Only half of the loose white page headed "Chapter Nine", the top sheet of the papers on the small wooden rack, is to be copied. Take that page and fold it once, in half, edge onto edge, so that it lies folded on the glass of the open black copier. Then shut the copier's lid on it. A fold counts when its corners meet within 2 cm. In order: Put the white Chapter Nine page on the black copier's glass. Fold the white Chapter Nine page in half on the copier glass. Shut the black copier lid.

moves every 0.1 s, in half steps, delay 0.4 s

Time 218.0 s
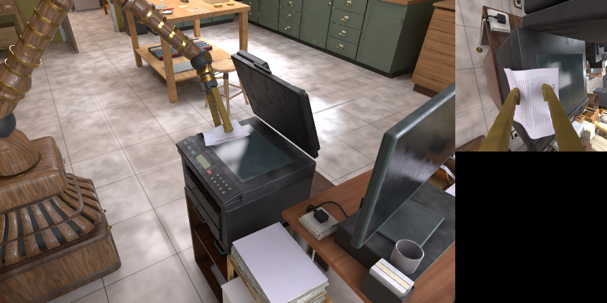C536 R490690546530581449541441431067

R501510496509500507511
R498508500511498506500
R498506502511498506503
R497506504511500508500
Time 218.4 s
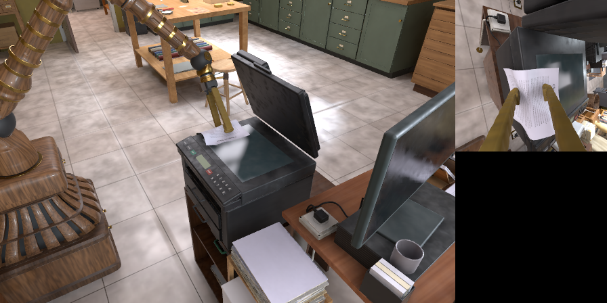C536 R490690546530581449541441430068

R497504504513500508503
R495506505513500508500
R497506504513500508504
R497506504511500508500
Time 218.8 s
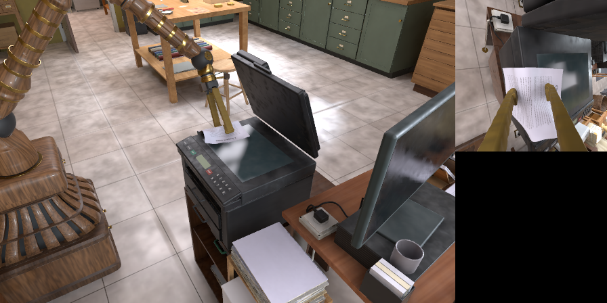C536 R489691546527585454544447427084

R497506504511500508500
R496506503513500508500
R495506505513500508505
R495508505511500508500
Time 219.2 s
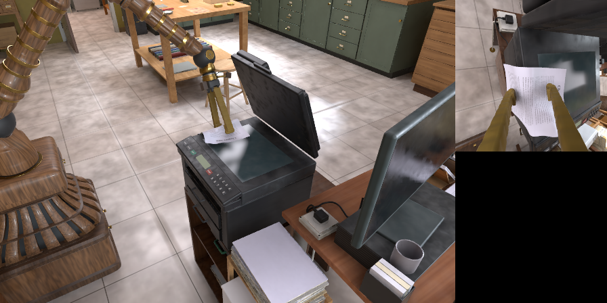C536 R489690547523589461546455423093

R497506504511500508504
R495506505513500508500
R496506503513500508500
R496506503511500508500
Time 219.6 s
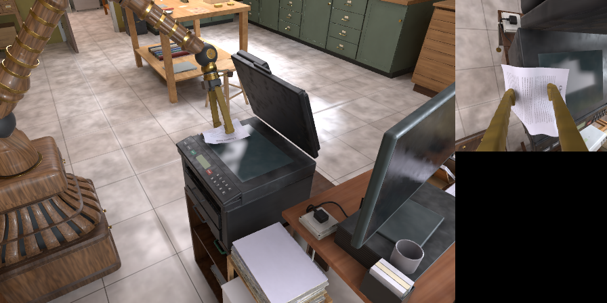C536 R488690548519592467547462420099

R495508505511500508504
R495508505513500508500
R497506504513500508500
R497506506513500508500
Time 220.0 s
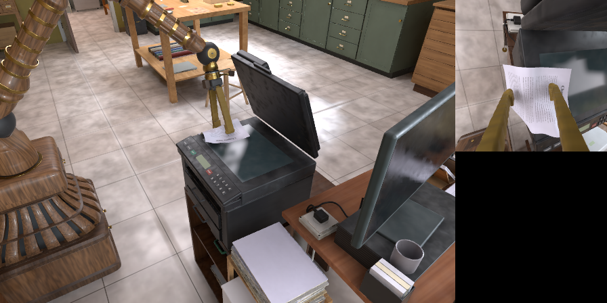C536 R488689548516595473548469418104

R495506505513500508500
R497508504514498498500
R498508502516498488500
R498508502518500484500
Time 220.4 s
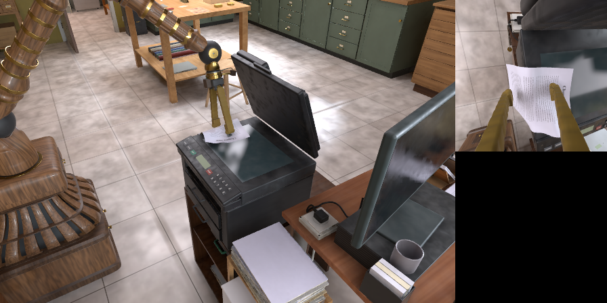C536 R487688549512597479549476416110

R500508502518500484500
R500508502513504492500
R502510502508510499500
R504510503506512501500
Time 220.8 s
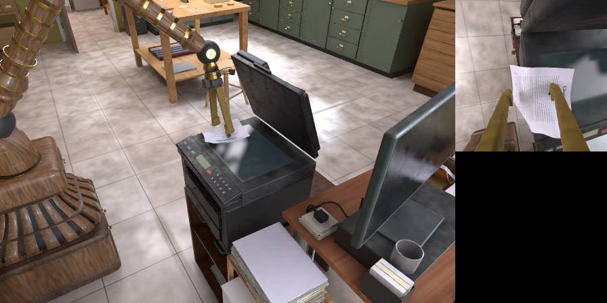C536 R487688550516598486549480415110

R504512503504510503500
R502512502500506512500
R498512502497502520500
R498514502497502522500
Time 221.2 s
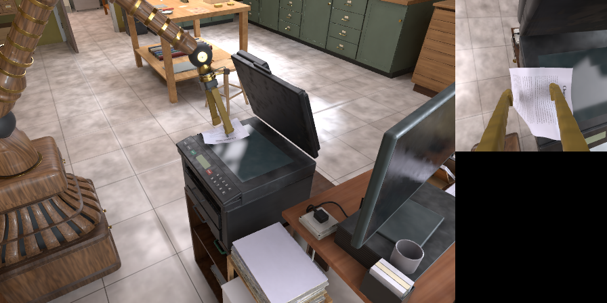C536 R488687550524597491544481412110

R496514499495500522500
R496514499498496516500
R494512501503494506500
R494512501506494503500
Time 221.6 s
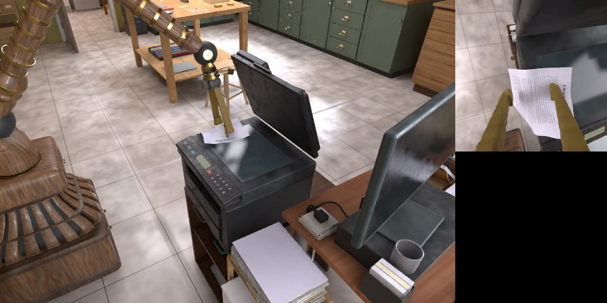C536 R488687550517598487541480411110

R494512499506492503500
R494512499505492505500
R494512501505492505500
R496512501
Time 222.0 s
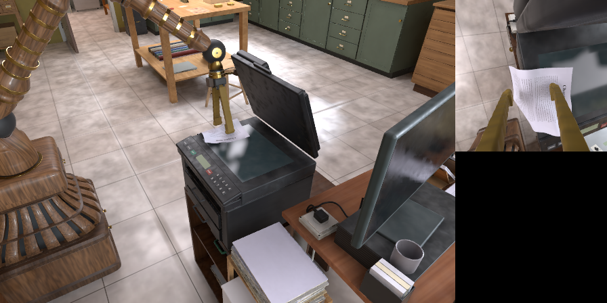C536 R488688550509598482545480413110

hold
hold
hold
R496512499506494503500
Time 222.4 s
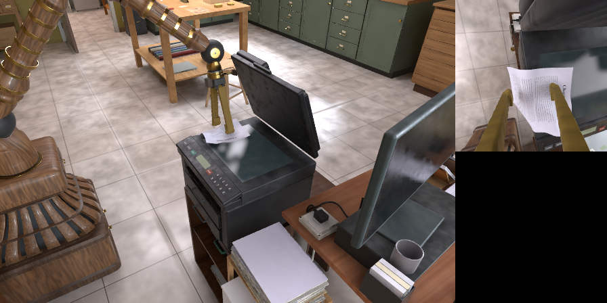C536 R487688550510598483550480415110

R494512499506490503500
R492512499505488505500
R492512499505488505500
R494512497505488505500
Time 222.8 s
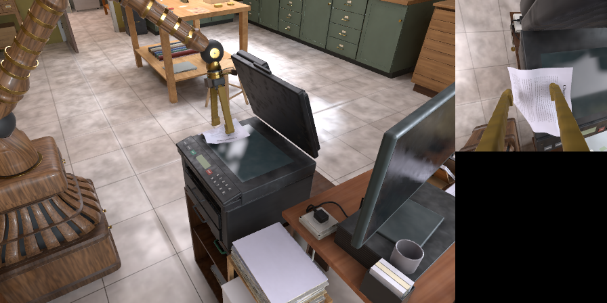C536 R487688550510598483550480416110

R494512497505488505500
hold
hold
hold
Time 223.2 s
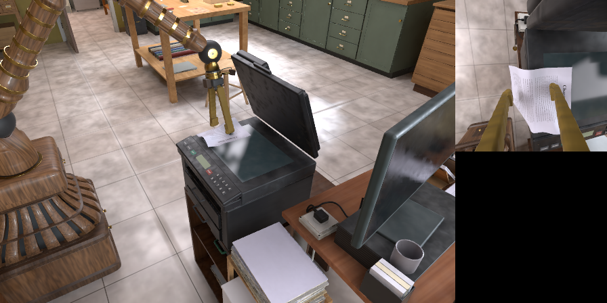C536 R486688549511598484556480420110

hold
R498510502513498496500
R498508502520498487500
R500508502522498483500
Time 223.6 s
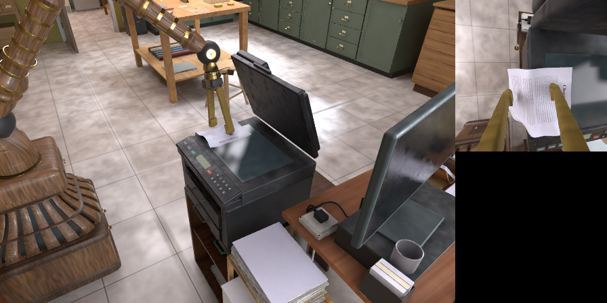C536 R486688549512598484560480423110

R500508502520500483500
R502508502515506490500
R506510503510512499500
R506510503506516503500
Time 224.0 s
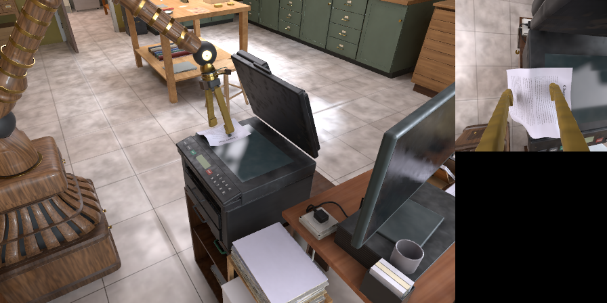C536 R486687549518598490560480422109

R506512503503516504500
R504512503498512512500
R500514502493504521500
R496514499490502527500
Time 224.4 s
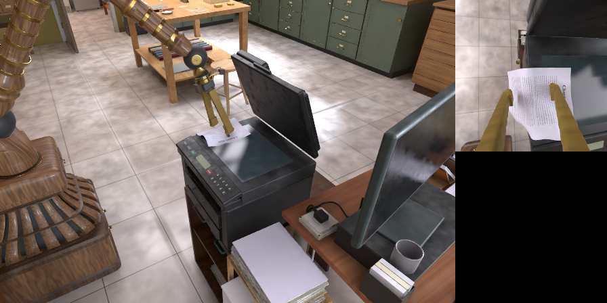C536 R487687549528596496554481418109

R496514499493502525500
R498514500498500518500
hold
R498512502
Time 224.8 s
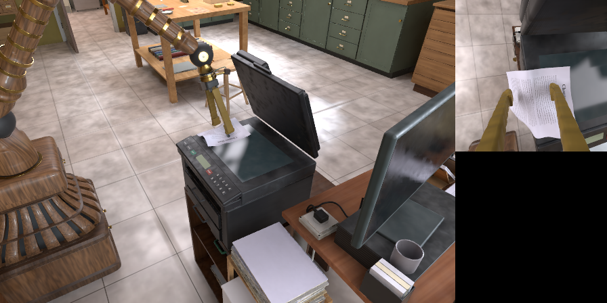C536 R488687550521597489549480415109

hold
hold
R498510502509500495500
R498508502514500486500
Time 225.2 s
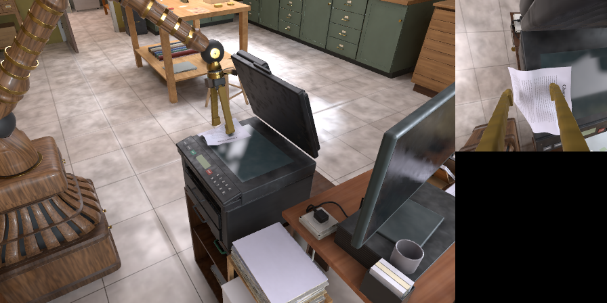C536 R487688549510598483550481416109

R498504500516500484500
R498502500518500484500
R500502502518500482500
R500502502517500482500
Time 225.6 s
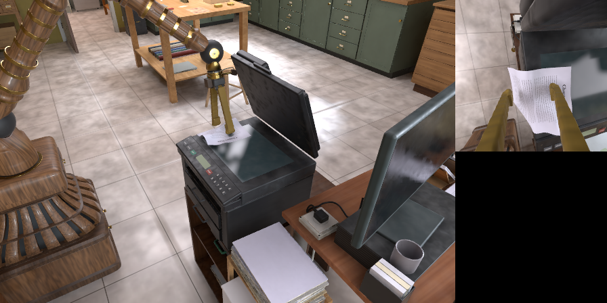C536 R487688550512598484550480416110

R502504500510506489500
R504504503506510497500
R506504503504512501500
R506504503504514503500
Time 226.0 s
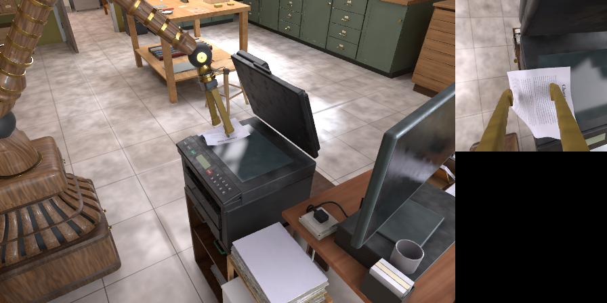C536 R488687550526596494547482414109

R506504503504514503500
R506504503502512500500
R502506502502508500500
hold
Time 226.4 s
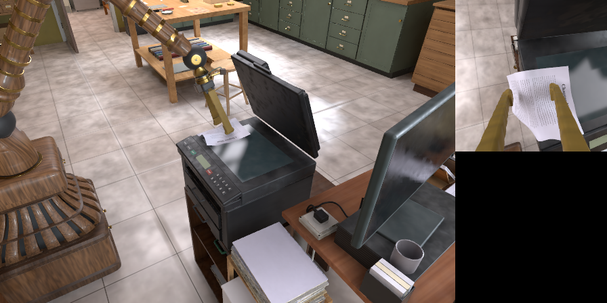C536 R489687550531595495541482410109

hold
hold
R502504500504506503500
R504504501504510501500
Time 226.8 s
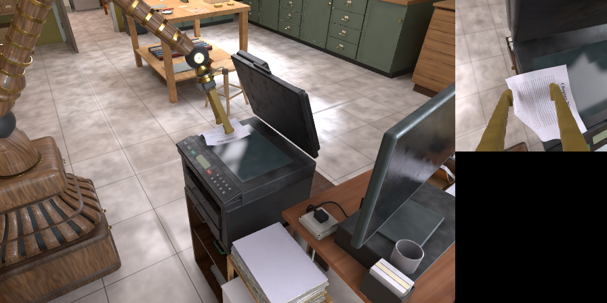C536 R490687550530595492533482407109

R504504501502512500500
R504506501502512502500
R502506502499508510500
R500508500498502518500
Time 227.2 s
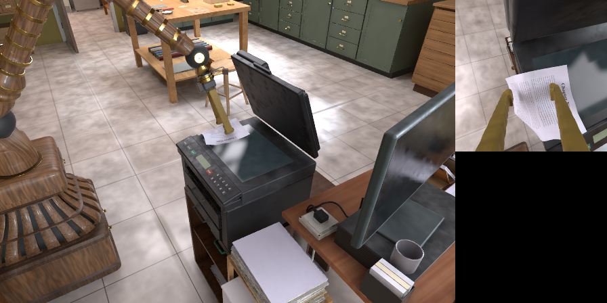C536 R490687550530595492531482407109

R498510500497500522500
R498512502495500524500
R498514502495500524500
R498514502497500522500
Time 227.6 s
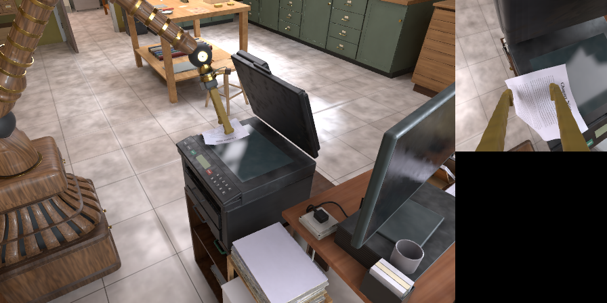C536 R491687550527596489525482405109

R496514501500496514500
R494514501503490506500
R492512501506486503500
R490512501506486503500
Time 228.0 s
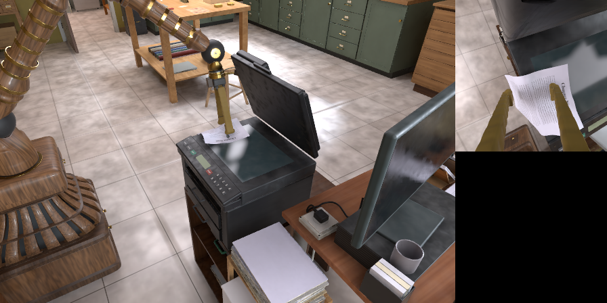C536 R491687550511598484527481406109

R490512501506486503500
R492512503506488503500
R490512501506488503500
R490512501506486503500
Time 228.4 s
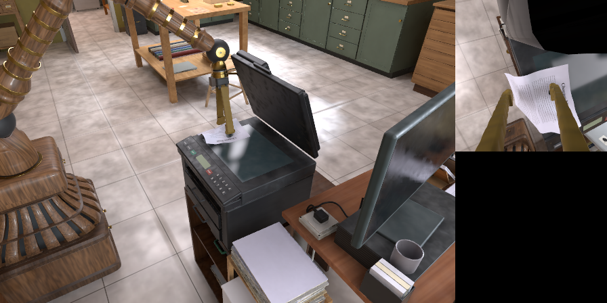C536 R490688550507598482534480408110

R490512501506486503500
R492512503505488505500
R494512503505492505500
hold
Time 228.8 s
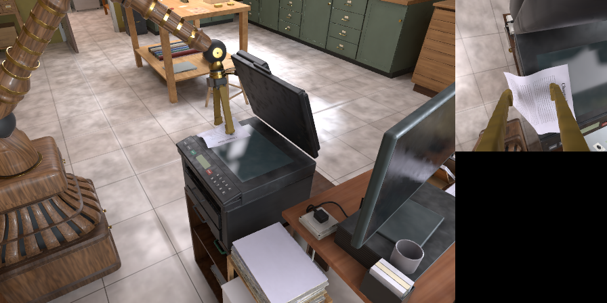C536 R488688550509598482543480412110

hold
hold
R498512502506500503500
R498508502511500493500
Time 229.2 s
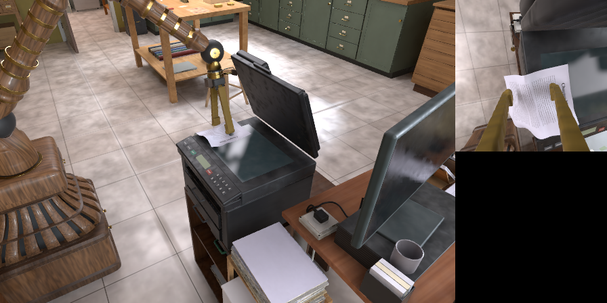C536 R487688550510598483550480416110

R497506504518498484500
R500502502521498481500
R498502502519496480500
R496502499514492488500
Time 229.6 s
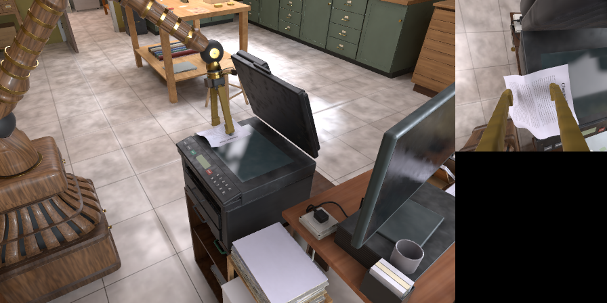C536 R487688550511598483550480416110

R494504499506488499500
R494508499498492512500
R496512499491498521500
R498514502487500524500
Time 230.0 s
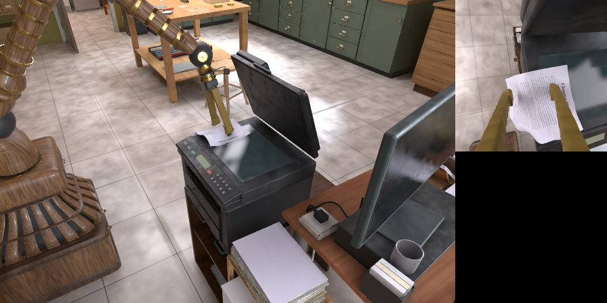C536 R487687550525597493548481415109

R498516500489500523500
R500514500494504515500
R502514500501506508500
R504512499503508504500
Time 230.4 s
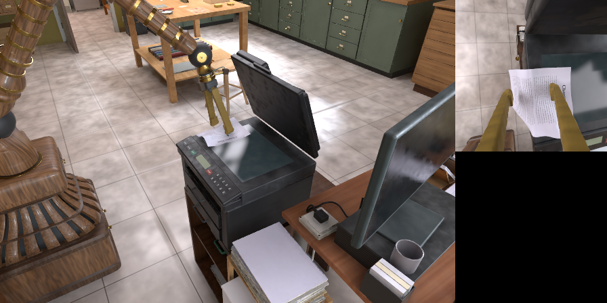C536 R486687550520598492554482418109

R504512499506508503500
hold
hold
hold
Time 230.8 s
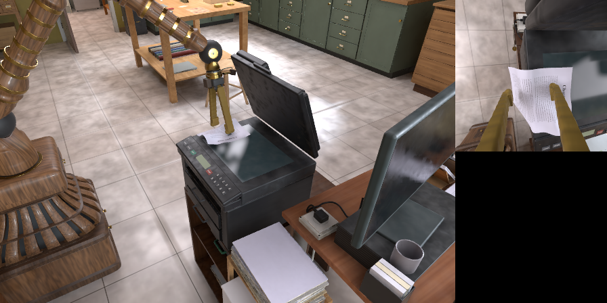C536 R487688550511598483553480418109

R498510502509500495500
R500506502514502488500
R502504500518504484500
R504502503518506482500
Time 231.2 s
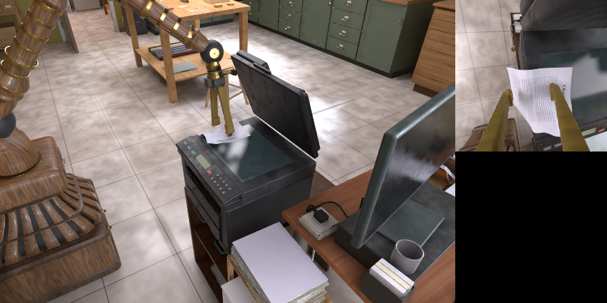C536 R487688549510598483550480416109

R504502503517510482500
R506502501515512482500
R506502501510514489500
R506504503506514497500
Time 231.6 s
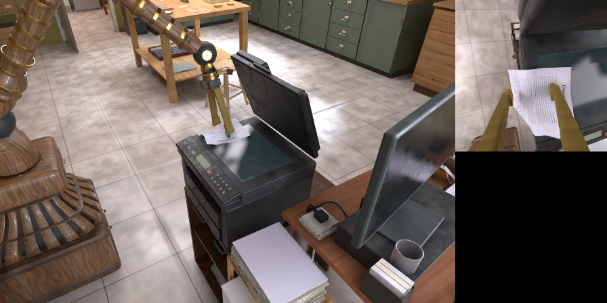C536 R488687550521597490547481414109

R504504503504510501500
R502504502502506502500
R500506502499502510500
R498508500496502518500
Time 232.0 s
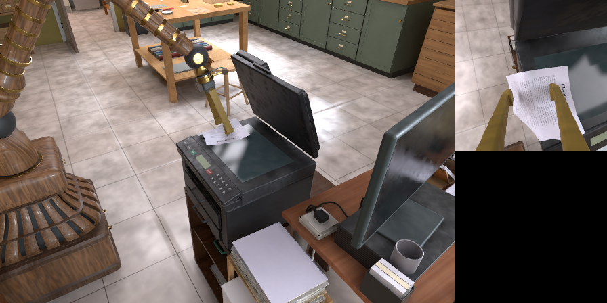C536 R489687550530595493536482408109

R498510500495502522500
R498512500495500524500
R498514500493500523500
R496514499495500522500
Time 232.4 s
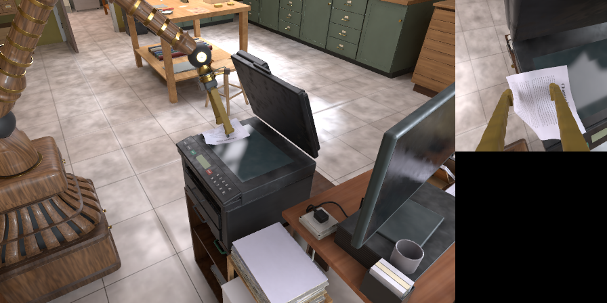C536 R490687550526596491533482408109

R494512499498494514500
R492512501501488506500
R492512501504488503500
R492510501506488503500
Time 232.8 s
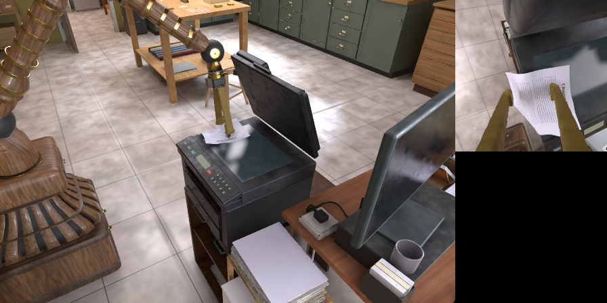C536 R490688550511598484536481409109

R490510499506486503500
R492510499506486503500
R494510501
hold
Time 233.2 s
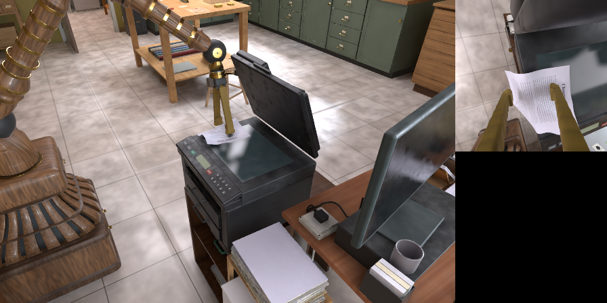C536 R488688550509598482543480412110

R498510502503498504500
hold
hold
R498510502506500503500
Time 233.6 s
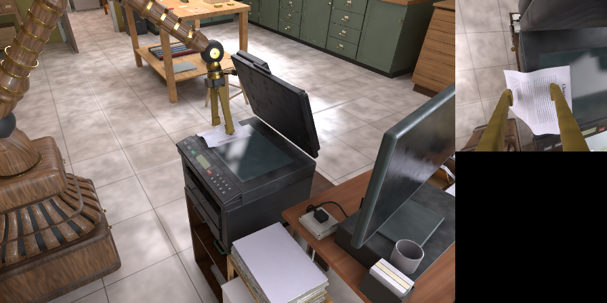C536 R487688549510598483549480415110

hold
R498514502502500502500
R498516502496500499500
R496518501494498497500
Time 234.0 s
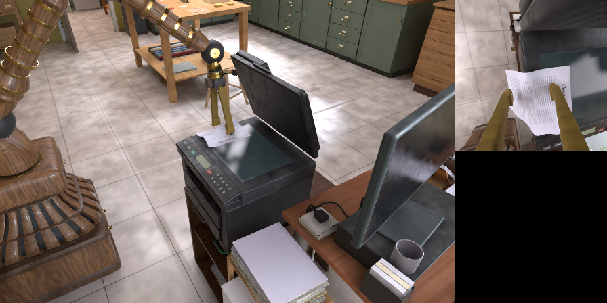C536 R487688549510598483550480416110

R496518501494498497500
R498516502496500497497
R498516500496500497500
R498516500494500499493
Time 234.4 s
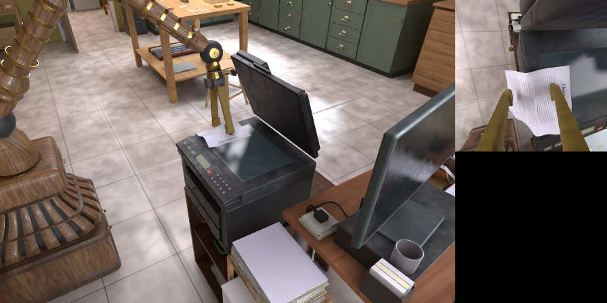C536 R487688549512597479549476416110

R500514500496500499500
R500512498496500497490
R501512496496500497500
R500514498498500500493
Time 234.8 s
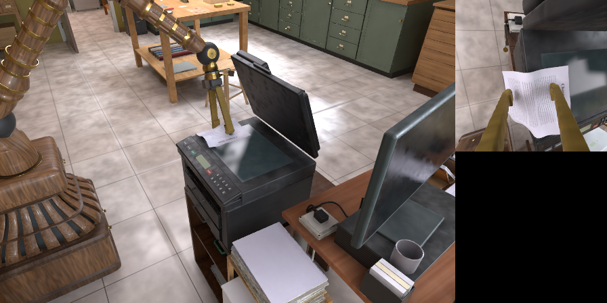C536 R487690549517595472549468419110

R501514496498500500500
R501514496496500497493
R501514496496500497500
R501514496498500500494
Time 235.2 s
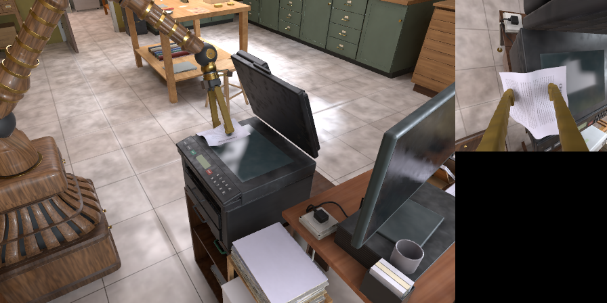C536 R488690548520592466547461421101

R501514496498500500500
R501514496496500497490
R501514496496500497500
R499514496496500499500
